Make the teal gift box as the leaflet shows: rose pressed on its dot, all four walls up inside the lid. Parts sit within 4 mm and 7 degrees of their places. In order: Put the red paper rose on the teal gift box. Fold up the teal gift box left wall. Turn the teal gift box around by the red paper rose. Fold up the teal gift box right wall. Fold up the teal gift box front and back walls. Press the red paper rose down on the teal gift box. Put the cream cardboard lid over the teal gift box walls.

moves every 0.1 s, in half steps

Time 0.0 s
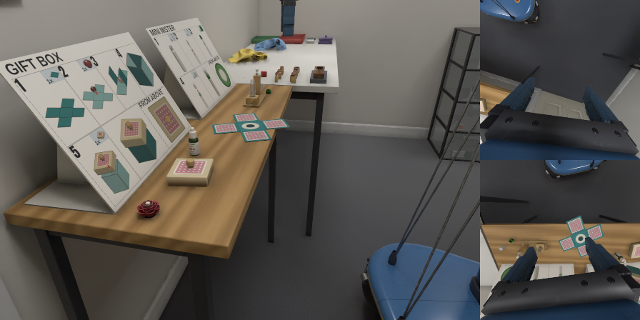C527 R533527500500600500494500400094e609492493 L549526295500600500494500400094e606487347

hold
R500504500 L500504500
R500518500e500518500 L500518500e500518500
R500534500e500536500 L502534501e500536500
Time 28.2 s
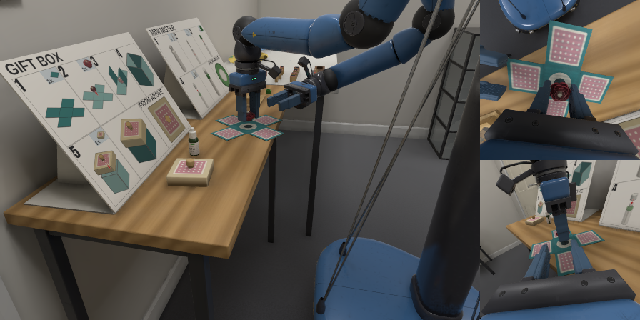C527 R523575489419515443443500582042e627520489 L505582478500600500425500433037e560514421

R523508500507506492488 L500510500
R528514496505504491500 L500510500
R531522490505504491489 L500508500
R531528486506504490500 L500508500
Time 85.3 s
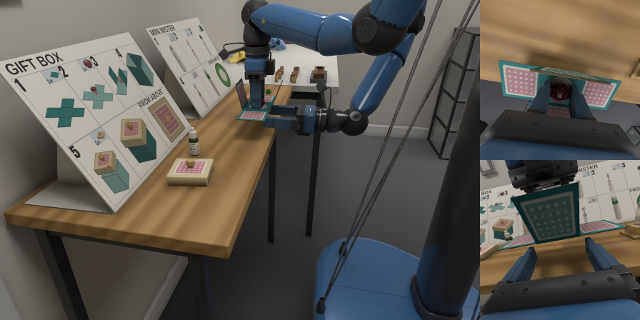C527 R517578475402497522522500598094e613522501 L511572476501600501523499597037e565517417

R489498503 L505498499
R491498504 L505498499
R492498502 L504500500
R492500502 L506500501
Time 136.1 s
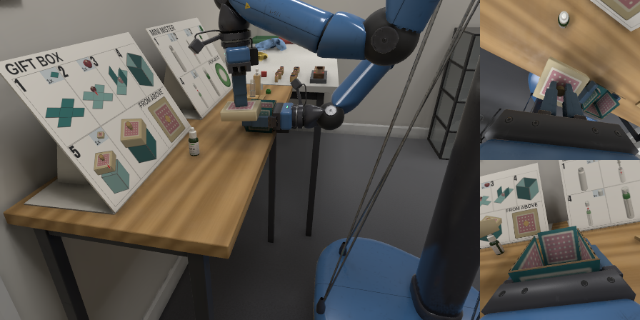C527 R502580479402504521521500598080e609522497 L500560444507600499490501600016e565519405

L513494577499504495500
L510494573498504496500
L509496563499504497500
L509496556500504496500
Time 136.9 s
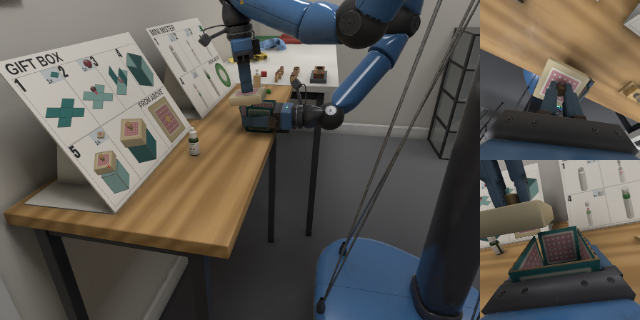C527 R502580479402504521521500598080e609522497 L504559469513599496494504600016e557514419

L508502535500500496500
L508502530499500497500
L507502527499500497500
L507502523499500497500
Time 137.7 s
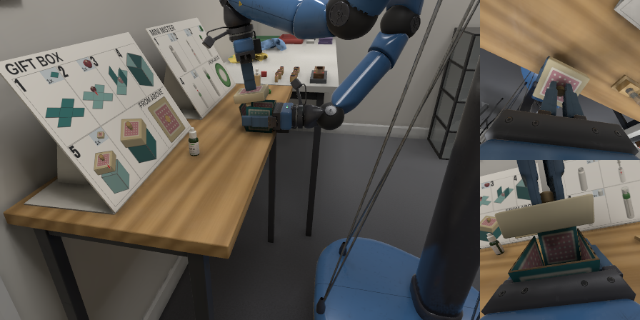C527 R502580479402504521521500598080e609522497 L507560478517599496494505600016e554510425

hold
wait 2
L500502500
L499506502
L497510501
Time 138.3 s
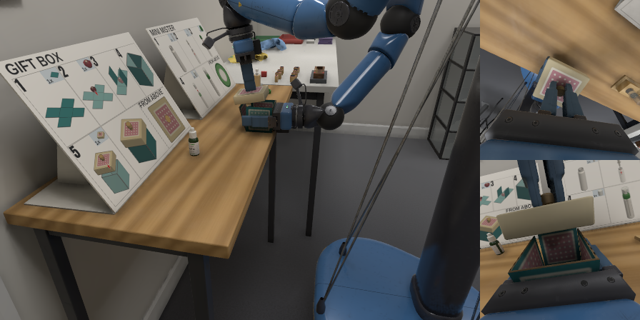C527 R502580479402504521521500598080e609522497 L506561478517598496494505600016e554510426

L497512501
L497512501
L500510500
L503508499
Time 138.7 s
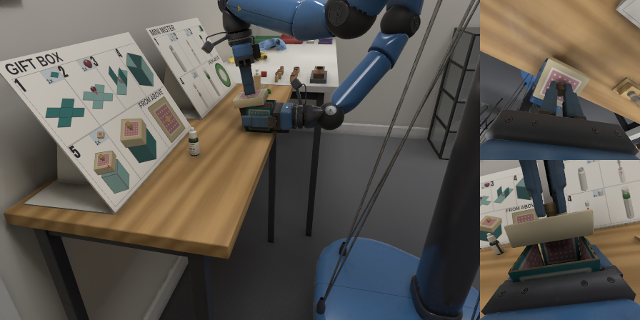C527 R502580479402504521521500598080e609522497 L506563479517598496494505600016e553510426

L504506500
L507502500
L509500496
L512500495
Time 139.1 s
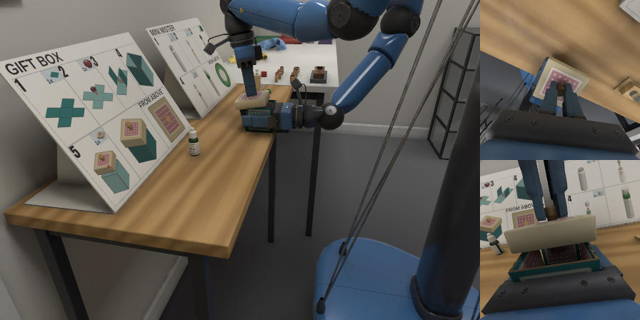C527 R502580479402504521521500598080e609522497 L507564478517598496494505600016e555511425

L514500496
L514500496
L513500498
L513498498
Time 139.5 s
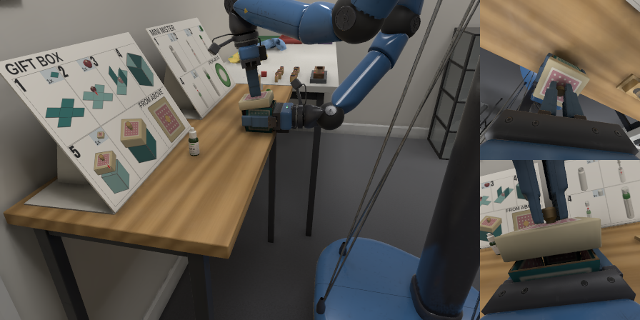C527 R502580479402504521521500598080e609522497 L510565478517599496494505600016e557512424

L513498498
L508498498
L505500499
hold
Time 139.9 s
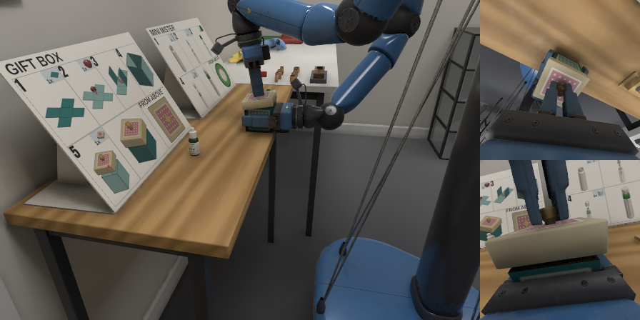C527 R502580479402504521521500598080e609522497 L512564477517598496494505600016e558513423

L503500499
hold
hold
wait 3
L500500500501500503500
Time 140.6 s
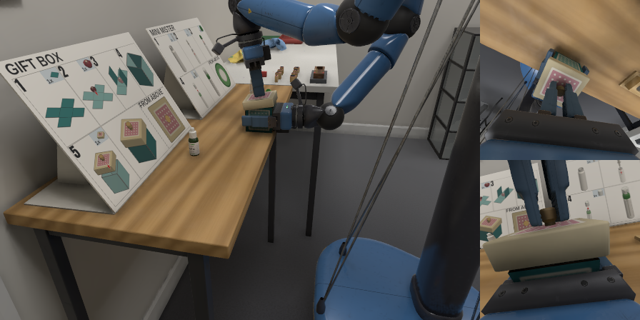C527 R502580479402504521521500598080e609522497 L513564477517598496494505600016e558513423

L500500500501500505500
L503500499500500507500
L503500499500500507500
L503502499502500508500
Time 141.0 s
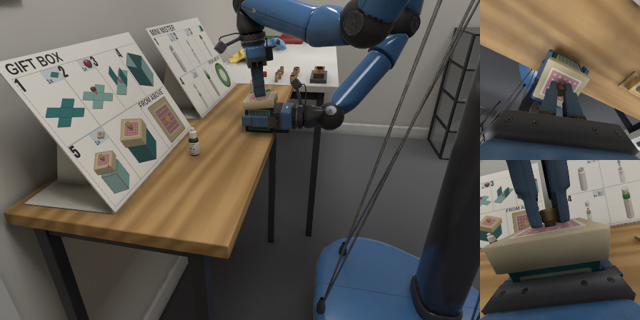C527 R502580479402504521521500598080e609522497 L513565477512599497494504600016e560514421

L503502499502500508500
L503504499502500508500
L502502501502500508500
L503502499502500508500
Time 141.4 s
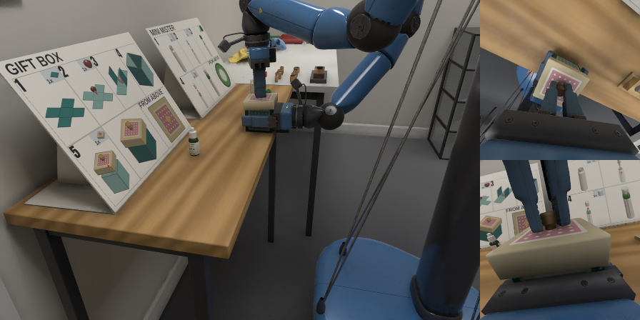C527 R502580479402504521521500598080e609522497 L513565477506600498494502600016e563516419

L501502498502500508500
L501502498500500507500
L500502500501500505500
hold
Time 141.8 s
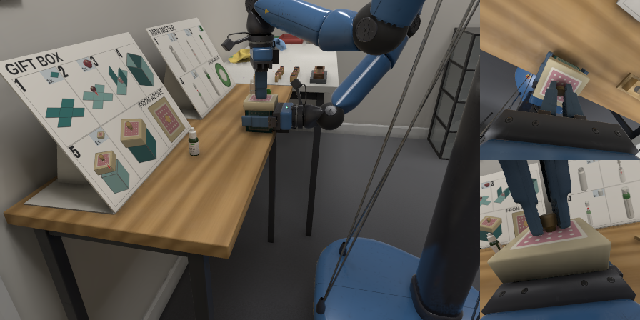C527 R502580479402504521521500598080e609522497 L513566477501600499494501600016e565517418

hold
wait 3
R500500500500500500514
hold
hold
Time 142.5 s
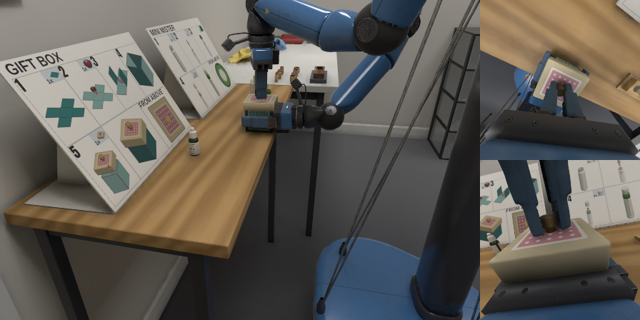C527 R502580479402504521521500598094e609522497 L513566477500600500494500600016e566517417

hold
R500498500
hold
R503500499
R508500498
R515500497
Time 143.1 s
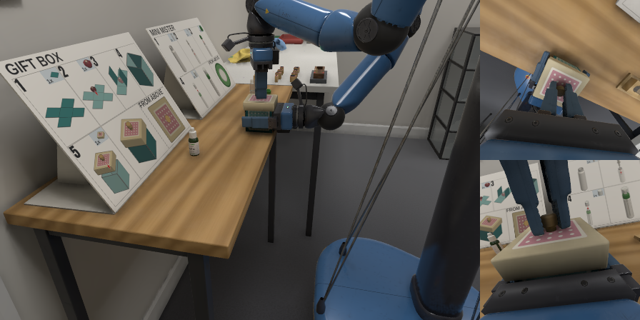C527 R503580479402504521521500598094e610522498 L513566477500600500494500600016e566517417

R518498497
R521498496
R522498494
R522498494
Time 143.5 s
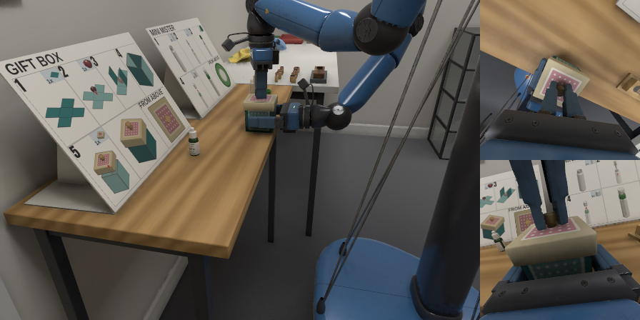C527 R508579478402504521521500598094e613522500 L513566477500600500494500600016e566517417

R523500493
R525502494
R525500494
R525500494
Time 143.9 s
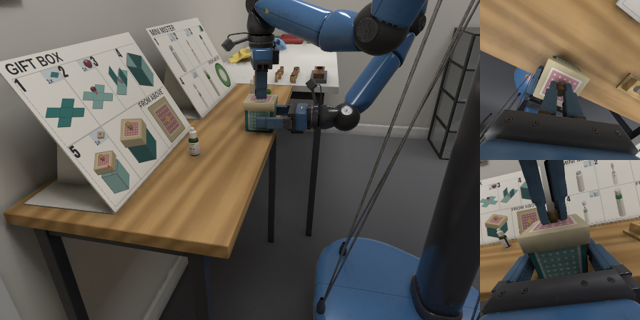C527 R513580477402504521521500598094e615522502 L513566477500600500494500600016e566517417

R524500495
R521500496
R521500496
R519500495
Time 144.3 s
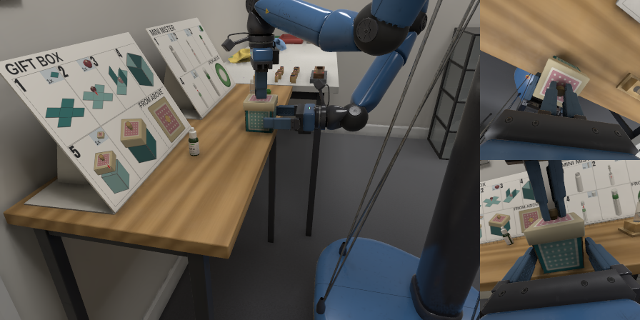C527 R517580476402504521521500598094e617522504 L513566477500600500494500600016e566517417

R516500496
R513500498
hold
hold
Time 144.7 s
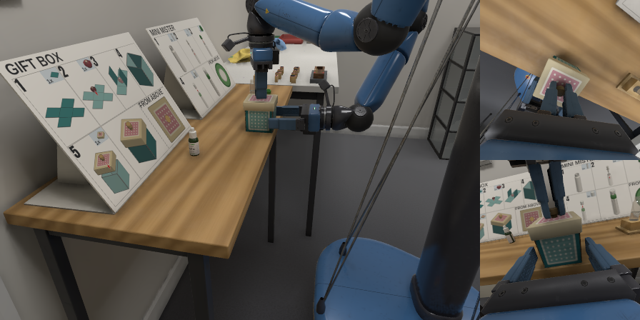C527 R521580476402504521521500598094e617522505 L513566477500600500494500600016e566517417

hold
L500502500
L500504500
L500506500
L501508498
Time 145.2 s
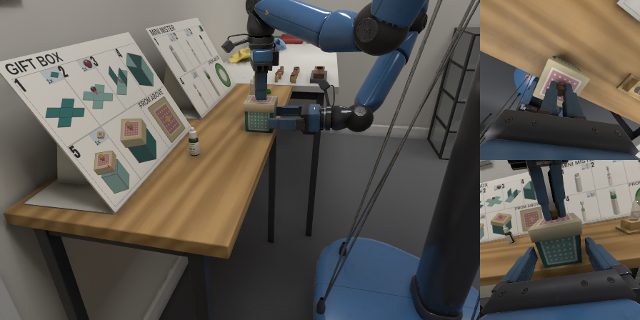C527 R521580476402504521521500598094e617522505 L513567477500600500494500600016e566517417

L501510498
L500510500
L500508500
L500506500
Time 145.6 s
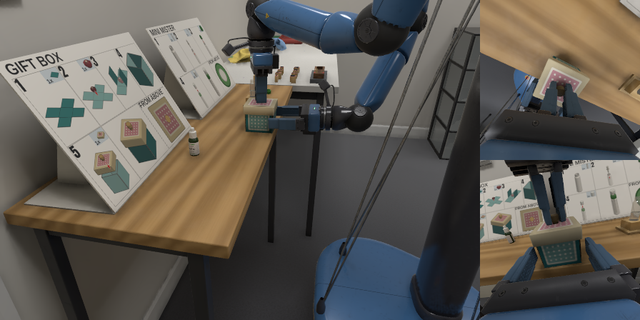C527 R521580476402504521521500598094e617522505 L513569477500600500494500600016e566517417

L500508500
L500510500
L500512500
L500514500
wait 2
L500514500
hold
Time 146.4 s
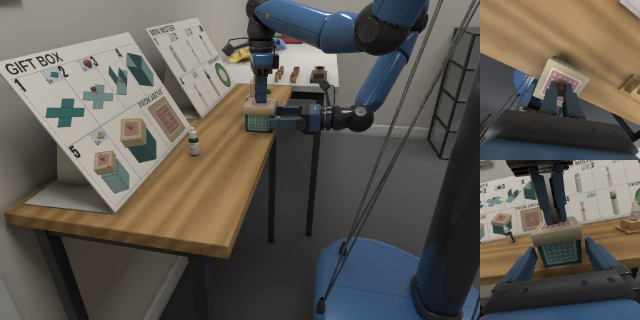C527 R521580475402504521521500598094e617522505 L513569477500600500494500600016e566517417

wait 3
L500512500
L500508500
L500506500
L500502500
L500498500
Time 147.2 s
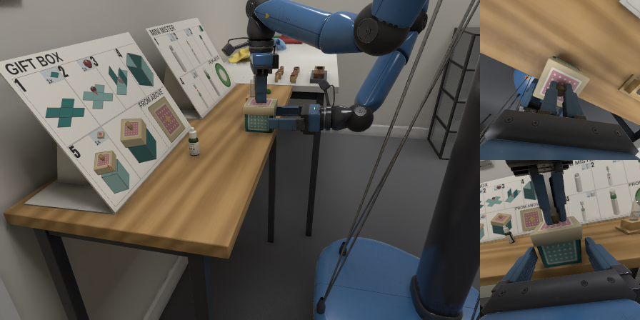C527 R521580476402504521521500598094e617522505 L513569477500600500494500600016e566517417

hold
L502496501
L503494499
hold
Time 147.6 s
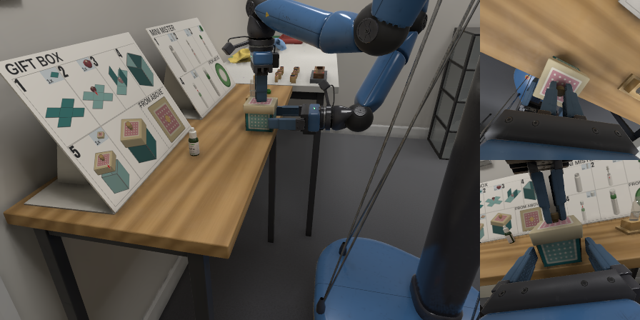C527 R520580476402504521521500598094e617522505 L514568477500600500494500600016e566517417

hold
hold
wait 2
L497498501
L497496501
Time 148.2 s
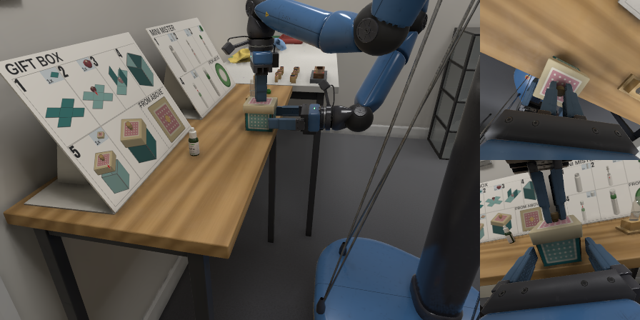C527 R520580476402504521521500598094e617522505 L513568477500600500494500600016e566517417

hold
L497498501
L495498501
L492498502
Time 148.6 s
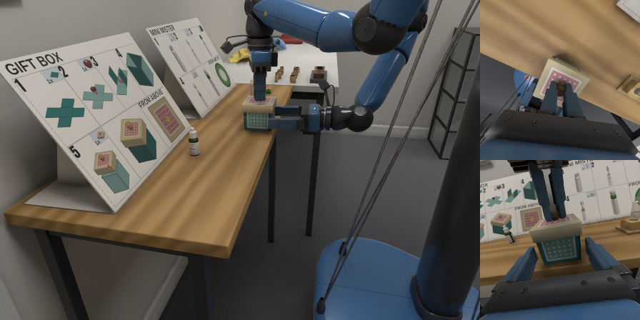C527 R521580476402504521521500598094e617522505 L512567477500600500494500600016e565516418

L485500503
L477500503
L471498506
L468500507
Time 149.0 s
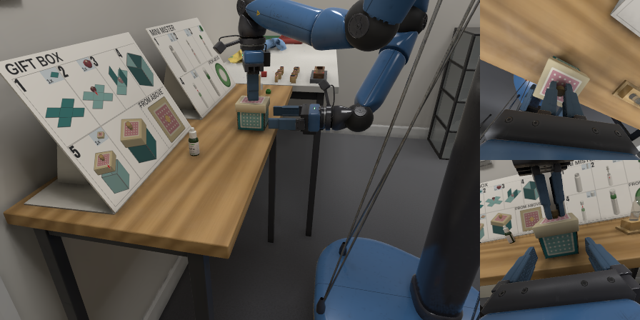C527 R521580476402504521521500598094e617522505 L507567478500600500494500600016e562515420

L470500508
L474500505
L481500505
L489500503
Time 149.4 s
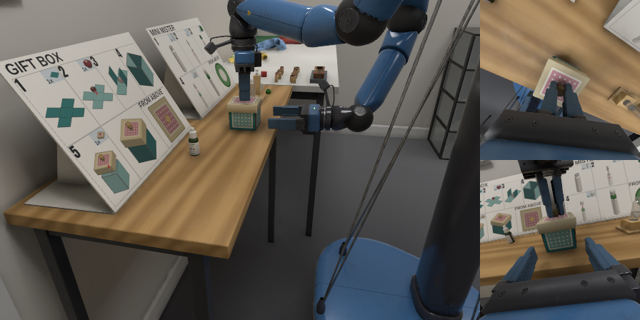C527 R520580476402504521521500598094e617522505 L502568479500600500494500600016e558513423

L495502501
L496506500
L498506499
L500506500
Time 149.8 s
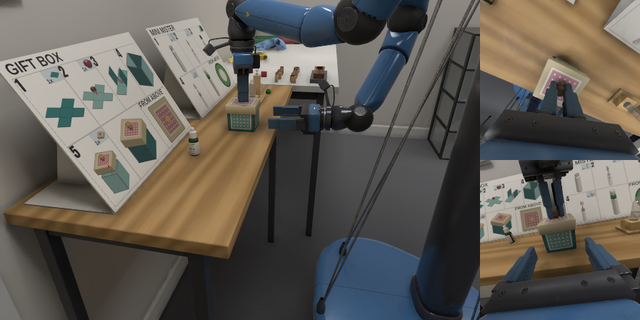C527 R521580476402504521521500598094e617522505 L501569479500600500494500600016e557512423

hold
L500506500
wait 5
L500504500
L500502500
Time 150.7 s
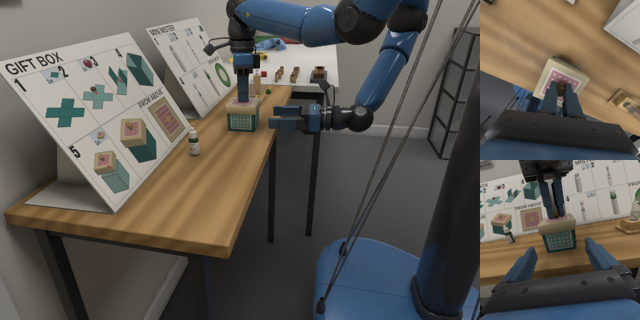C527 R521580475402504521521500598094e617522505 L501569480500600500494500600016e557512423

hold
L500502500500500500524
hold
hold
